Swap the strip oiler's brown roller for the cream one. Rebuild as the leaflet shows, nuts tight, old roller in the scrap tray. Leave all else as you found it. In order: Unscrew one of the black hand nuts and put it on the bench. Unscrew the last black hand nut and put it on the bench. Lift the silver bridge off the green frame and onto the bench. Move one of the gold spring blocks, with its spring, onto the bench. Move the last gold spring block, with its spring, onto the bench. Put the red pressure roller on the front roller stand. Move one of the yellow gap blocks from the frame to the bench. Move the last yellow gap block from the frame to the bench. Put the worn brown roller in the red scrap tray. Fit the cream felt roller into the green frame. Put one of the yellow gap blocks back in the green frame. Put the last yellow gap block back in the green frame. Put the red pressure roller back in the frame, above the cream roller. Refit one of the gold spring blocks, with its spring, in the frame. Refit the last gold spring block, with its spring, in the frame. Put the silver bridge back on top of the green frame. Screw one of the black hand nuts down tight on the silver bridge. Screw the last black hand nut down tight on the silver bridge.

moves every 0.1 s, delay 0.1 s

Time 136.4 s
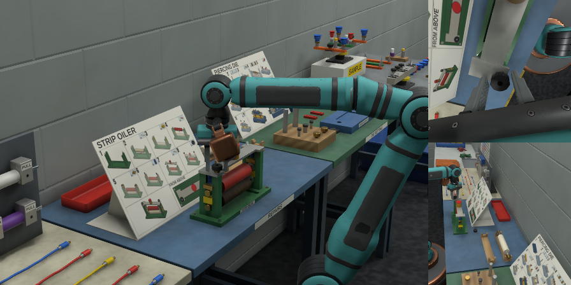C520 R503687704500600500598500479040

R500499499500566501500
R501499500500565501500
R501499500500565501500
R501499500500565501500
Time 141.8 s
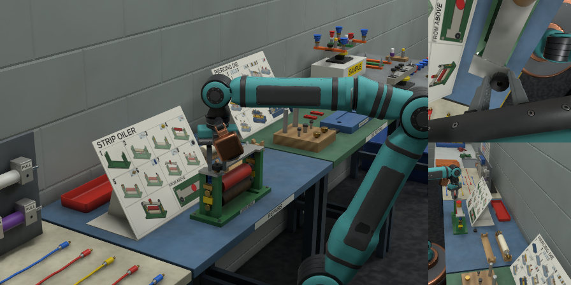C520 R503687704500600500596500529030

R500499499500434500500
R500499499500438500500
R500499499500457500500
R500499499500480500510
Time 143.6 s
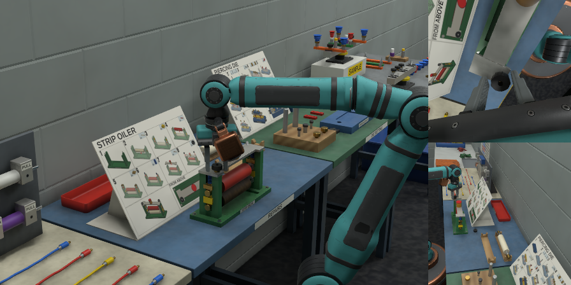C520 R503687703500600500599500490040

R501499500500565501500
R501499500500565501500
R501499499500565501500
R501499499500566501500
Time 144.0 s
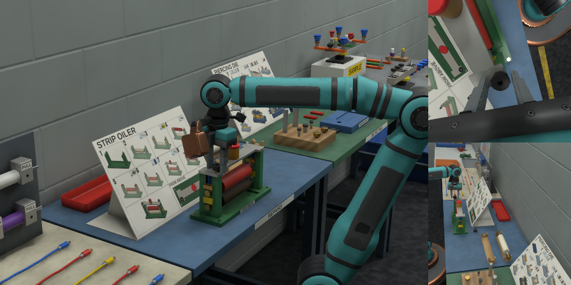C520 R503687704500600500560500420040

R501499500500566500500
R501499500500566500500
R500499500500565500500
R500499499500565501500
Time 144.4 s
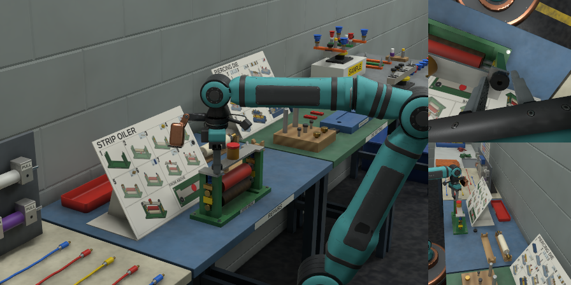C520 R503687704500600500480500402040

R500499499500566501500
R501499500500566501500
R501500500500566500500
R501500500500565500500
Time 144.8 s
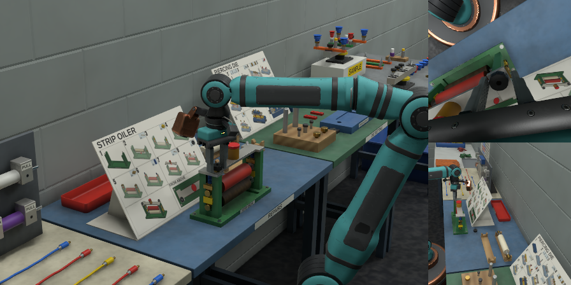C520 R503687704499600500414499449040

R501500500500565499500
R501499500500565500500
R500499499500566500500
R500499499500566500500
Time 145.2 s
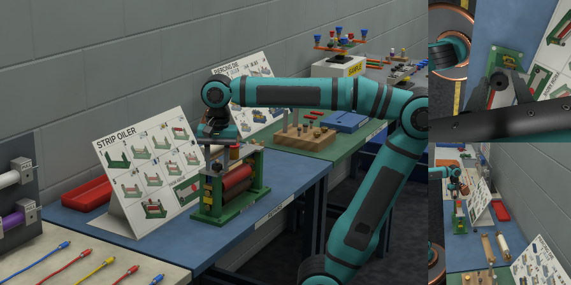C520 R503687704499600500404499529040

R500499500500566499500
R501499500500565499500
R501499500500565500500
R501499499500562500500
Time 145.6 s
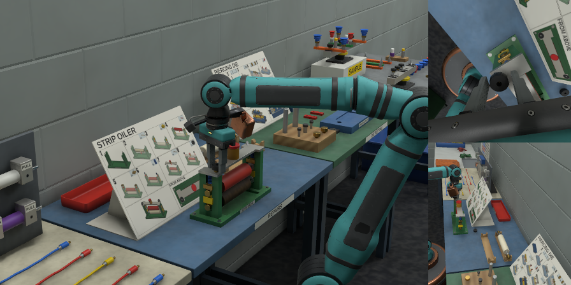C520 R503687704500600500457499590040

R501499500500543500500
hold
R500500500
R500500499499500500460
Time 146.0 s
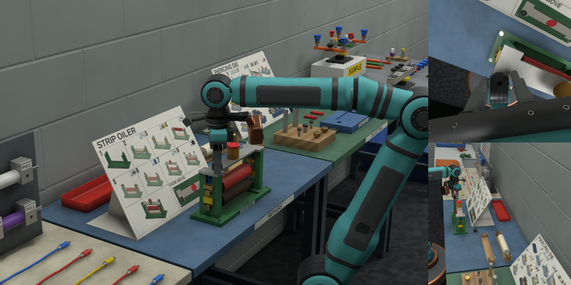C520 R503687704500600501494499600040

hold
R501499500500500500500
hold
hold
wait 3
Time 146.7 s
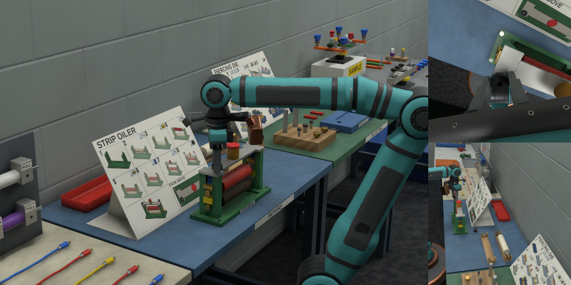C520 R503687704500600500493500600030

hold
R501498500
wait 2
R501498500500477500500
R501498500500454500500
R501498500500438500500
R501498500500435500500
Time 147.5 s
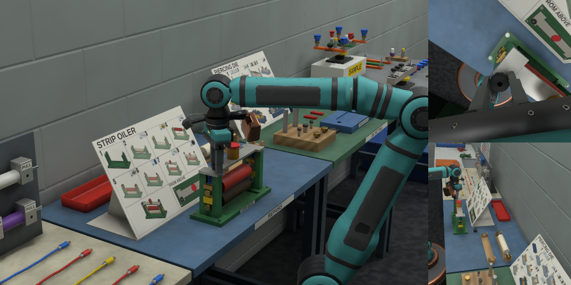C520 R503687703500600500450500587030

R501498500500434500500
R501498501500434500500
R501498501500435500500
R501498501501435500500
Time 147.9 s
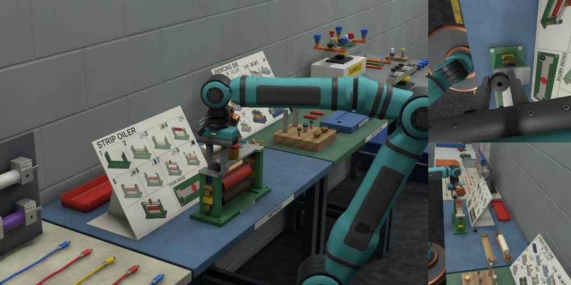C520 R503687703500600500402500522030

R501498501501435500500
R500498501500434500500
R500498501500434500500
R500498501500434500500
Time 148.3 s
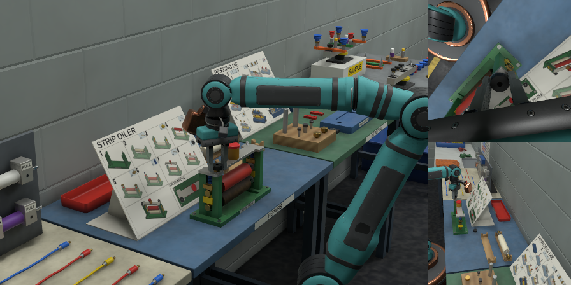C520 R504687703500600500418500442030

R500498501500434500500
R499498501500435500500
R499498501500435500500
R499498500500435500500
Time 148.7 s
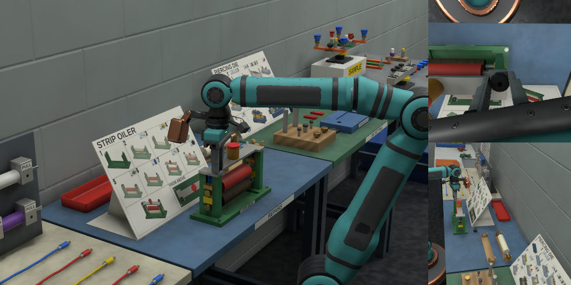C520 R504687703500600500487500401030

R499498500500434500500
R499498500500434500500
R499498500500434500500
R499498500500434500500
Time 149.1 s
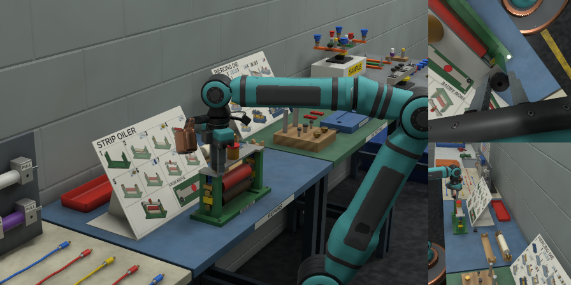C520 R504687704500600500565500424030

R499498499500435500500
R500498499500435500500
R500498499500435500500
R500498499500434500500
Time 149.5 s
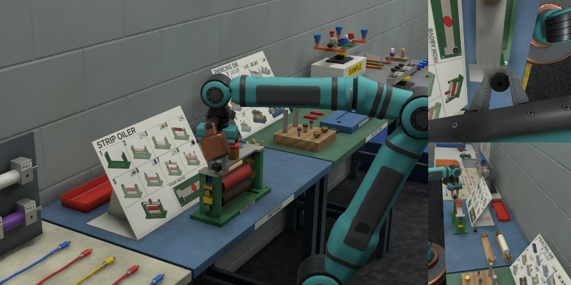C520 R503687704500600500600500497030

R500498499500434500500
R500498499500434500500
R501498499500434500500
R501498499500438500500
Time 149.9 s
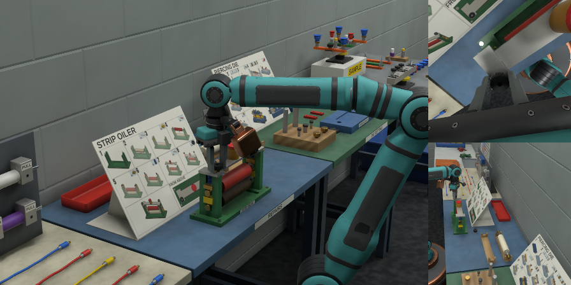C520 R503687704500600500569500572030

R501498499500458500500
R501498499500480500510
hold
hold
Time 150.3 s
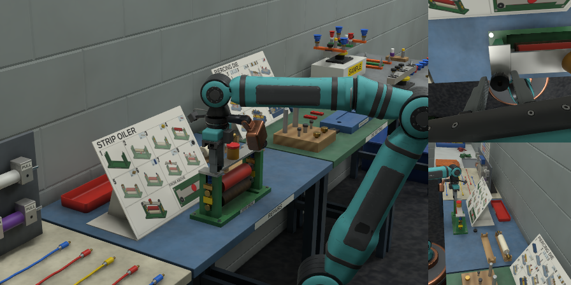C520 R503686703500600500538500593040

R501499500500500500500
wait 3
R500500500500523500500
R500500500500546500500
R500499500500562500500
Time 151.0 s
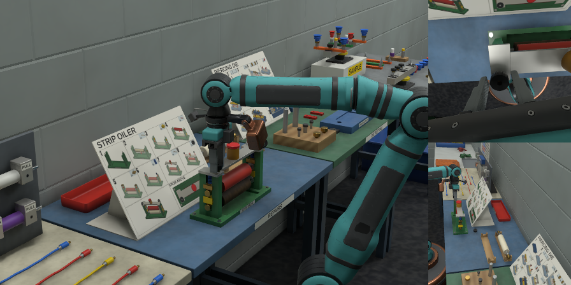C520 R503686704500600500552500586040

R501499499500565501500
R501499499500566501500
R501499500500566501500
R501499500500566500500
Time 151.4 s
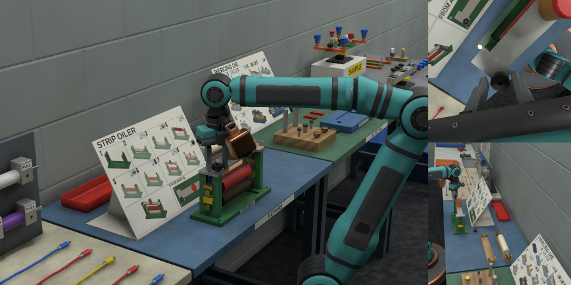C520 R503686703500600501598500521040

R501499500500565500500
R501499500500565501500
R500499500500565501500
R501499500500566501500
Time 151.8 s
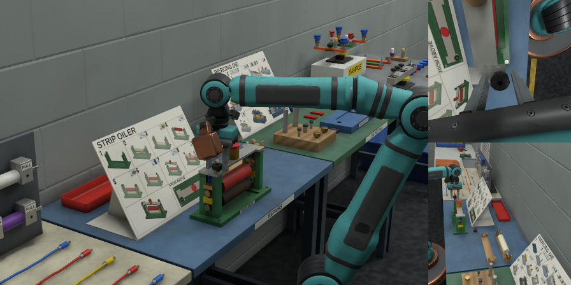C520 R503686704500600501581500442040

R500500499500566501500
R501500499500566501500
R501499499500565501500
R501499500500565501500
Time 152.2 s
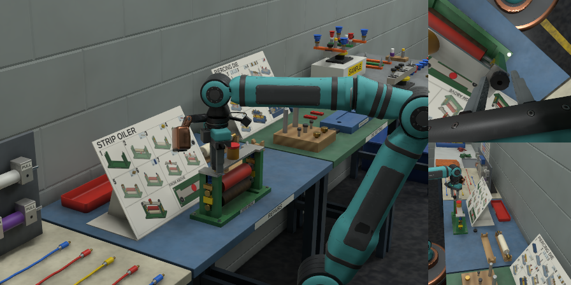C520 R503687704500600500511500401040

R501499500500565500500
R501499500500566500500
R500499500500566500500
R500499499500566500500
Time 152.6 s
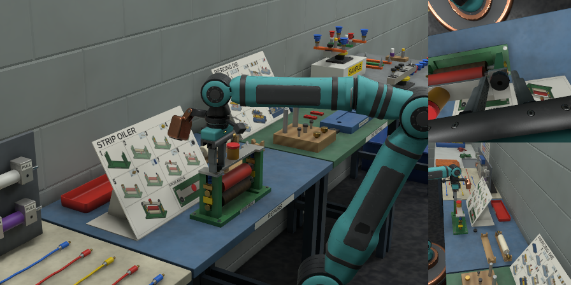C520 R503686704500600500434500425040

R500499499500565500500
R501500499501565500500
R501500500501565500500
R501499500500565500500
